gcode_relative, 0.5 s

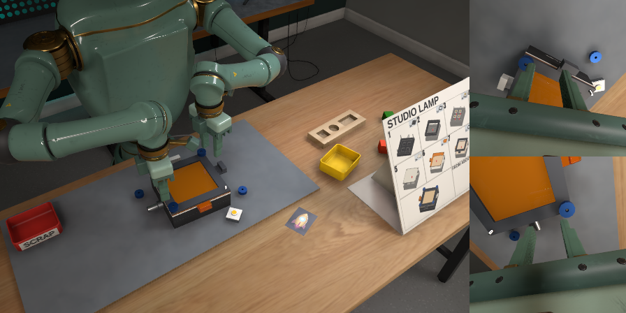R 500 -192 117, 0 0 -100, 96 -28 0, 38. L 460 -13 118, -1 -1 -100, 100 7 -1, 38. Base. Camera 1107 -466 828, -56 46 -69, 64 77 -1

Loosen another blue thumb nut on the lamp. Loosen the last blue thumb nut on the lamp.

T1 G91 G1 X33.1 Y6.4 Z-0.1 A0.1 B-0.4 C-32.6 S38.1
T2 G91 G1 X-31.6 Y-6.7 Z-0.4 A-0.1 B-0.5 C-33.9 S38.2
